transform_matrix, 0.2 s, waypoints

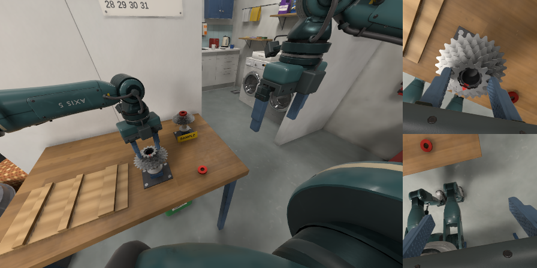R 279 -309 299, 0 0 -100, 0 -100 0, 110. L 479 -12 144, 0 0 -100, 26 -97 0, 54. Base. Camera 107 -37 467, 71 -33 -62, -42 -91 0
right matrix: 1.000 -0.001 0.000 0.279 -0.001 -1.000 0.000 -0.309 0.000 0.000 -1.000 0.299; gripper: 0.110
left matrix: 0.966 0.259 -0.004 0.479 0.259 -0.966 0.002 -0.012 -0.003 -0.003 -1.000 0.144; gripper: 0.054
base: 0.000 0.000 0.000

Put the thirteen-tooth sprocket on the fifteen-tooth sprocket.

left matrix: 0.966 0.259 -0.004 0.479 0.259 -0.966 0.003 -0.013 -0.003 -0.004 -1.000 0.144; gripper: 0.044
